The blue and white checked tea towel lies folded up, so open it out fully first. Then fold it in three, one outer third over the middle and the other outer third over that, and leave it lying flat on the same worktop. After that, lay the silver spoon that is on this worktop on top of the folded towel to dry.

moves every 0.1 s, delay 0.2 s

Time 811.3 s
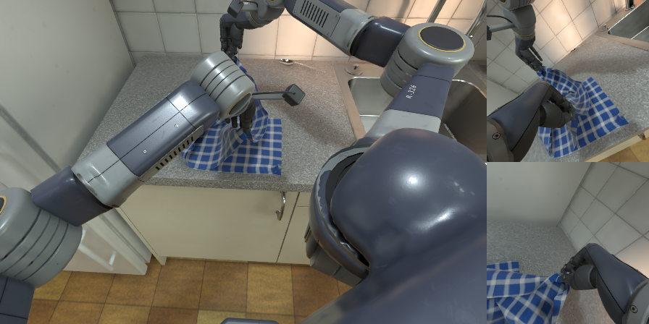C551 R490585420477597507440480577000t516540625i522553626m502547626r488547622l472549609e569550338 L501595357505599512491512401000t515460625i521448626m505448626r488453622l473451609e437569277

R491484519500513510500 L478474499505496495500e480496494
R490485516500513511500 L476474499506495494500e479497493
R488485514500512513500 L475474499506494492500e479500492
R487484513500512513500 L475474499506494492500e479499491
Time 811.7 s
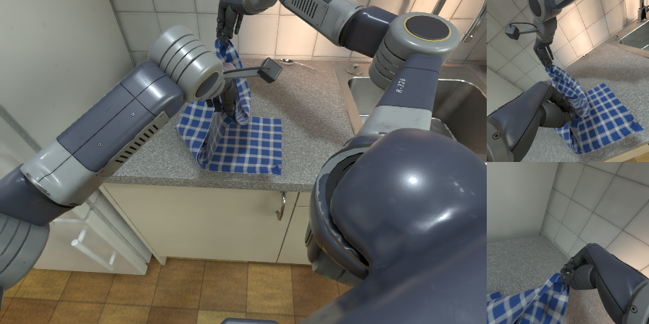C551 R485577430464593512461474588000t516540625i522553626m502547626r488547622l472549609e564547341 L492583357511598519496520402000t515460625i521448626m505448626r488453622l473451609e429566275

R486485512499512513500e489500505 L475475499506494492500
R486484512499512513500e488500505 L475474499507493492500
R486485513499512513500e487502505 L475475499507493492500
R486484513500512513500e486502506 L475475498506494492500
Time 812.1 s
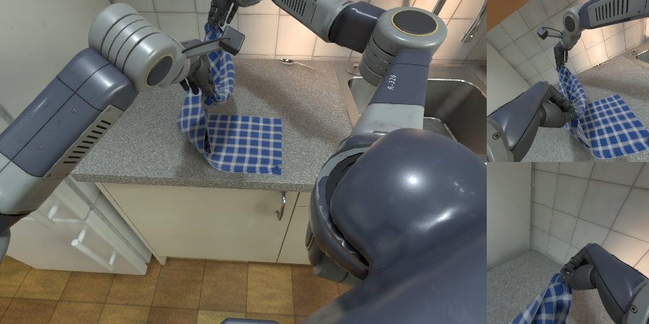C551 R479570437449584519483469594000t516540625i522553626m502547626r488547622l472549609e560546343 L482571358520593530509528405000t515460625i521448626m505448626r488453622l473451609e420566271

R486486512500512513500e486500505 L475475498506494493500
R486485511499511512500e484500505 L476476499506494493500
R488486510499510511500e484502505 L479479499506495493500
R493492506500507507500e490502503 L488488498504497496500
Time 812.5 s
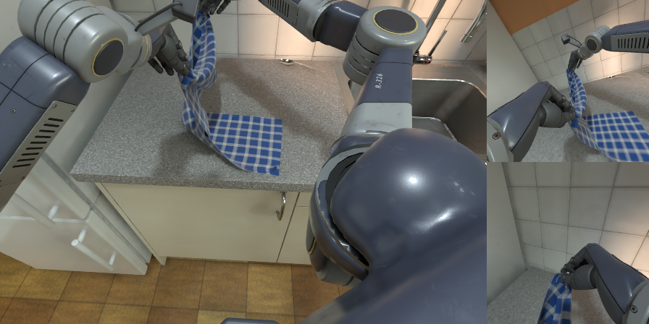C551 R472564444438574528506469595000t516540625i522553626m502547626r488547622l472549609e554547345 L471560358527587541522536409000t515460625i521448626m505448626r488453622l473451609e413566268

L496497498
hold
hold
hold
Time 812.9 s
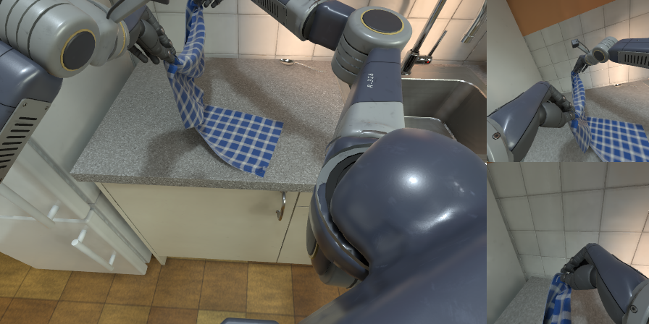C551 R470560446435568532516471594000t516540625i522553626m502547626r488547622l472549609e550547346 L467555359530584546527538412000t515460625i521448626m505448626r488453622l473451609e410566265

hold
R499500498
R499500497
hold
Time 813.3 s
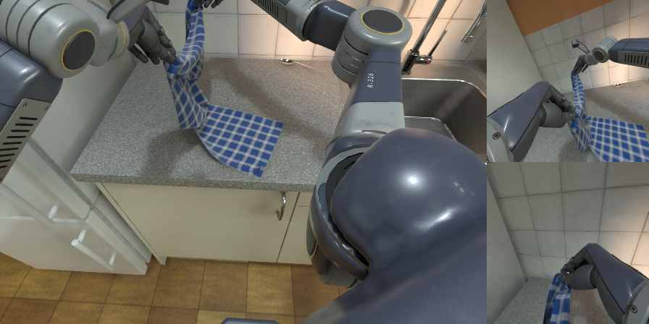C551 R470560446435568532516471594000t516540625i522553626m502547626r488547622l472549609e550547346 L466556359530584546527538412000t515460625i521448626m505448626r488453622l473451609e410566266

hold
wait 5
R500498499 L500498498
R500495499e499495500 L500494498e501495501
R500489498e499489500 L500490498e501490500
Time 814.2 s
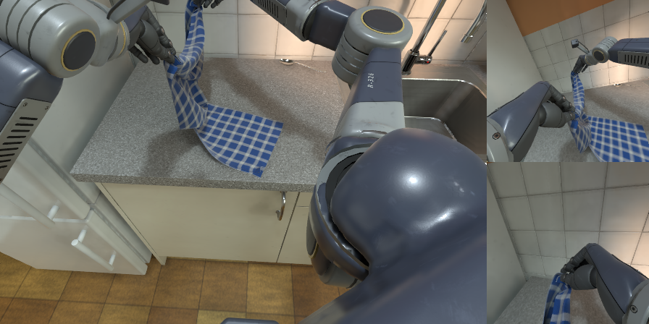C551 R469560446435569532516471594000t516540625i522553626m502547626r488547622l472549609e550547346 L466555359530584546527538412000t515460625i521448626m505448626r488453622l473451609e410566266

R500484498e499484500 L500486498e500485500
R500481498e499483500 L500482498e501482500
R500477498e499480501 L500477499e501478501
R500475498e498477500 L501475499e502475501
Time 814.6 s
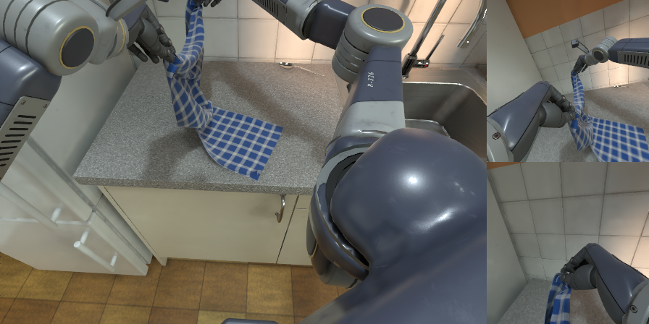C551 R469560446435568532516471594000t516540625i522553626m502547626r488547622l472549609e550548346 L466555359530584546527538412000t515460625i521448626m505448626r488453622l473451609e410567266

R500479498e499480500 L501479498e501480501
R500481498e499483501 L500482498e500482500
R500479499e499481501 L500480498e500480500
R500478499e499478500 L500479498e500478500
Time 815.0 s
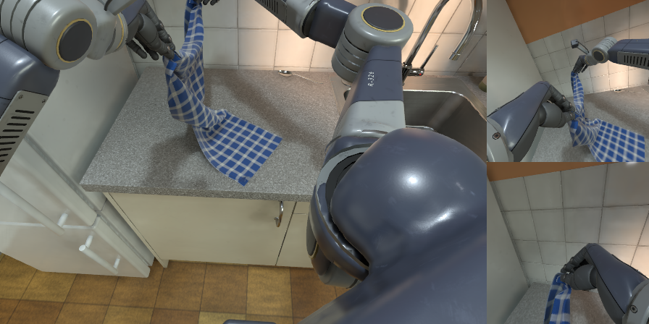C551 R469559446435569532516471594000t516540625i522553626m502547626r488547622l472549609e550547346 L467554359530584546527538412000t515460625i521448626m505448626r488453622l473451609e411566266

R500479498e499478500 L500479498e500479500
R501480498e499480500 L500480498e500480500
R501483498e499483500 L500483498e500482499
R501485499e499485501 L500486498e500485500
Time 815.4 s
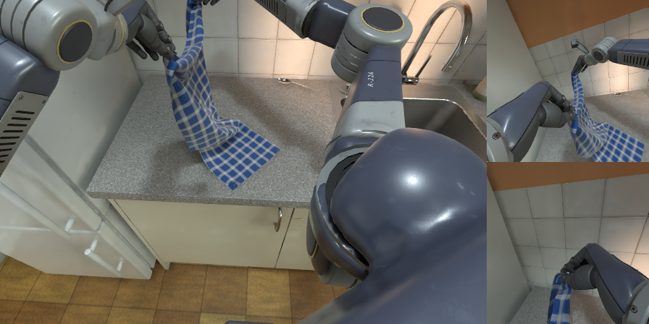C551 R469558446435568532516471594000t516540625i522553626m502547626r488547622l472549609e550548346 L467553359530584546527539412000t515460625i521448626m505448626r488453622l473451609e411566266

R500484498e499484501 L499484499e500484500
R499484498e499484501 L500484498e500484500
R500481498e499482501 L500482498e500482500
R500479498e499479500 L500480498e500480500
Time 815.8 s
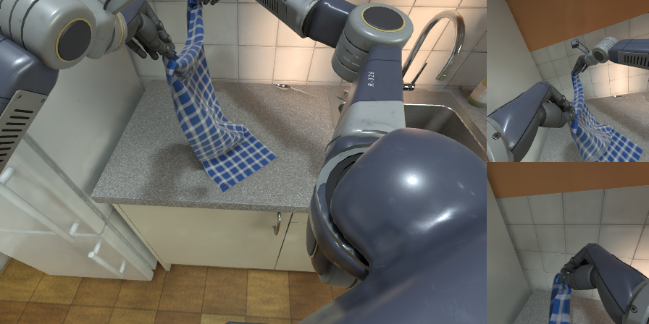C551 R469558446435569532516471594000t516540625i522553626m502547626r488547622l472549609e550546346 L467553359530584546527538412000t515460625i521448626m505448626r488453622l473451609e411565266

R500480498e499480500 L500480498e500480500
R500482498e499482500 L500482498e500482500
R500483498e499484501 L500483498e500483500
R500482498e499482501 L500483498e500482500
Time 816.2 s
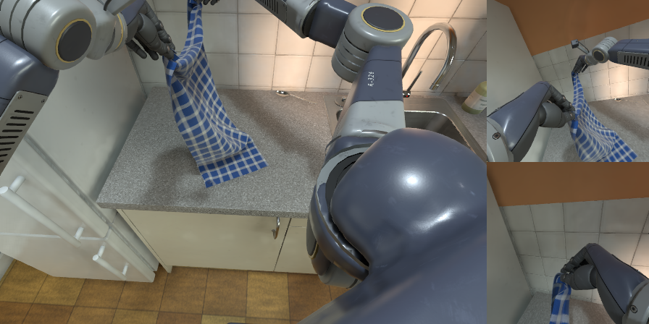C551 R469558446435568532516470594000t516540625i522553626m502547626r488547622l472549609e550546346 L467553359530584546527539412000t515460625i521448626m505448626r488453622l473451609e411565266

R500480498e499480500 L500481498e500480500
R500480498e499481500 L500481498e500481500
R500481498e499482501 L500482498e500482500
R500480498e499480501 L500480498e500480500
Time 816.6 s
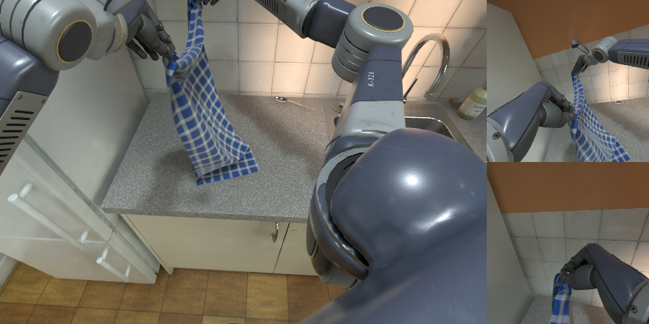C551 R469558446435568532516471594000t516540625i522553626m502547626r488547622l472549609e550547346 L466553359530584546527538412000t515460625i521448626m505448626r488453622l473451609e411566266

R500480498e499479500 L500480498e500479500
R500483498e499482500 L500483498e500482500
R500487498e500485501 L500488498e500486499
R500492498e500489501 L500492498e499490499
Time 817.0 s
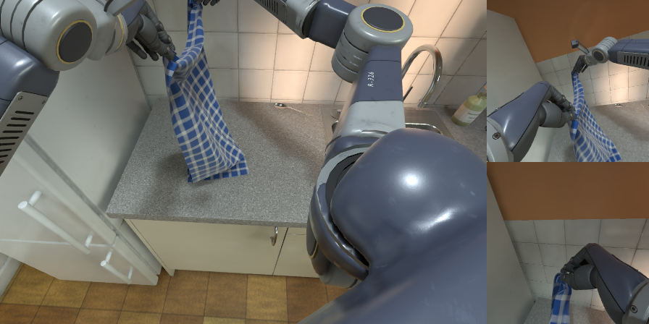C551 R469559446435569532516471594000t516540625i522553626m502547626r488547622l472549609e550547346 L467554359530584546527538412000t515460625i521448626m505448626r488453622l473451609e411566266

hold
hold
hold
hold
